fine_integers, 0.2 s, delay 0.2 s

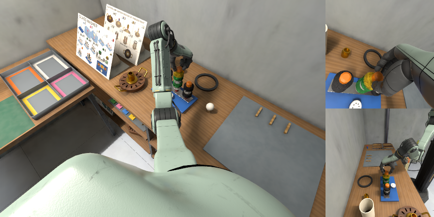R 624 415 213, -1 0 -100, 92 -39 -1, 27, tips 20 33 149, 31 79 149, 8 79 149, -13 49 70. Base. Camera 83 48 767, 42 38 -82, 67 -74 0
62391,41533,21309,-26138,-17413,127,2695,2023,3335,14851,3123,7934,14946,776,7947,14934,-1320,4903,7012,0,0,0

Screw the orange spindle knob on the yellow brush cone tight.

62438,41440,21281,-18714,-25213,142,3329,1945,3030,14850,3124,8182,14945,776,8371,14936,-1322,4981,6966,1,0,2
